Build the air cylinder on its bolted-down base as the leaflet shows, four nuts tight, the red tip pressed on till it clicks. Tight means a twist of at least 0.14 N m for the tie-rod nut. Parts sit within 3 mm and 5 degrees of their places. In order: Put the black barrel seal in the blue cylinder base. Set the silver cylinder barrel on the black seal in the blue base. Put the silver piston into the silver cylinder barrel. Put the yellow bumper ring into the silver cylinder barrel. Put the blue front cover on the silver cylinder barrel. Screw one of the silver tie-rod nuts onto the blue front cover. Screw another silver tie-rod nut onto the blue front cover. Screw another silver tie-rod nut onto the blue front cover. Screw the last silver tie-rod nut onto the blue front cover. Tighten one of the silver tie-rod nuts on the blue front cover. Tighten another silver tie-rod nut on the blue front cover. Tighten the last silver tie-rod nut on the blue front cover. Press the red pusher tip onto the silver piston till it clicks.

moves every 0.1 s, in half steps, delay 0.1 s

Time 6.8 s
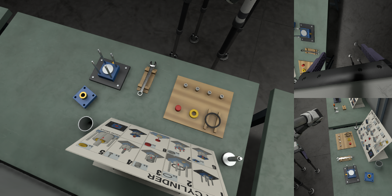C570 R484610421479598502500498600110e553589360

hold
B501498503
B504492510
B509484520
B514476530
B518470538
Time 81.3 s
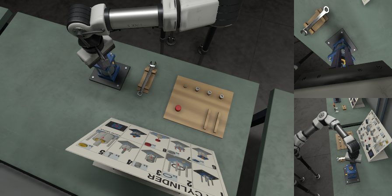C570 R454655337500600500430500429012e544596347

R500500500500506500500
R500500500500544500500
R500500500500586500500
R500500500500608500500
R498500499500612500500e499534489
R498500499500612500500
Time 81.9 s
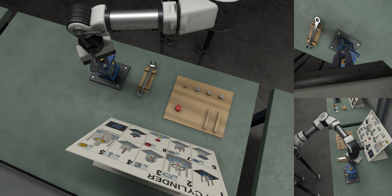C570 R454655337500600500402500481012e544601345

R498500499500614500500
R498500499500614500500
R498500499499612502500
R498500499501612502500
R498500499502614501500
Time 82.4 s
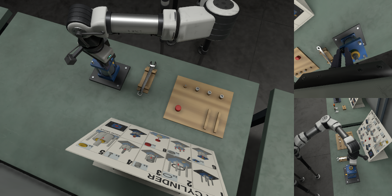C570 R454655337500600500424500565012e543606343

R498500499500614500500
R498500499499612502500
R498500499501612502500
R498500499502612501500
R498500499500614500500e498502499
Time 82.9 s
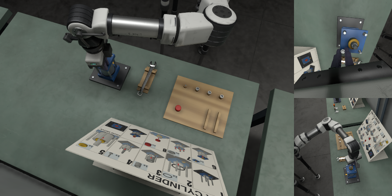C570 R454655337500600500515500599012e543611342

R498500501500614500500e499490502
R498500501500612500500
R498500501502612501500
R498500501502614501500
R498500501500614500500e499490502
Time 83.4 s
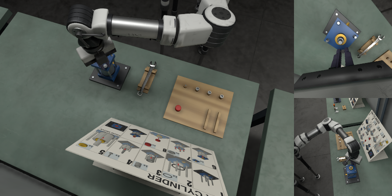C570 R454655337500600500595500531012e542613342

R498500501499612502500e503484503
R498500501502612501500
R499500502502614501500
R499500502500614500500
R499500502499612502500
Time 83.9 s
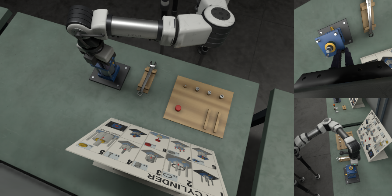C570 R454655337500600501577500436012e542613342

R499500502500604500500
R500500500500568500500
R500500500500528500500
hold
hold
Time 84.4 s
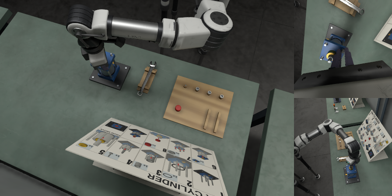C570 R454655337500600500527500404012e542615342

R500500500500500500515
R500500500500500500508
hold
hold
hold
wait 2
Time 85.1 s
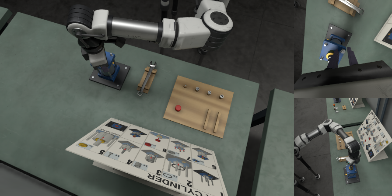C570 R454655337500600500527500404027e542615342

hold
hold
hold
R500500500500492500500
R500500500500456500500
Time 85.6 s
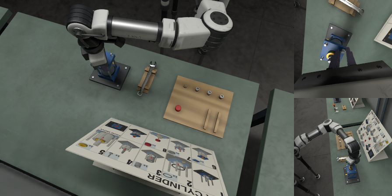C570 R454655337500600500527500404020e542615342

R500500500500414500500
R500500500500392500500
R500500500500388500500
R500500500502388501500
R500500500500386500500
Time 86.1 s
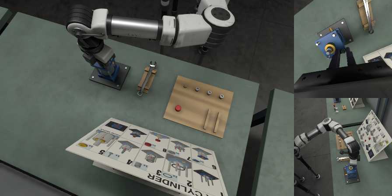C570 R453655337500600500588500452020e543612342

R500500500500386500500
R500498500500388500500
R501498498500388500500
R500500500500386500500
R500500500500386500500
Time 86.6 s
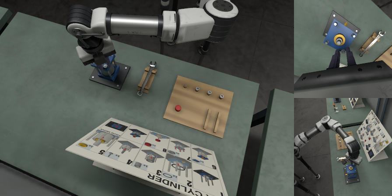C570 R453655337500600500582500558020e543606344

R502500501500388500500
R500500500500388500500
R500500500500388500500
R499500502500388500500
R500500500500386500500
